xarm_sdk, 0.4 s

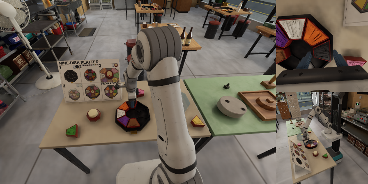R 539 105 859, 0 0 -100, 100 -3 0, 65. Base. Camera 4 139 1486, 70 -10 -70, -14 -99 0
arm.set_servo_cartesian([539.3, 105.4, 858.6, 179.8, -0.2, 88.5])
arm.set_gripper_position(504)
base.move(0.0, 0.0, 0.0)

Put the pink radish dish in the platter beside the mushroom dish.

arm.set_servo_cartesian([556.8, 94.3, 887.6, 179.8, -0.1, 103.0])
arm.set_gripper_position(574)
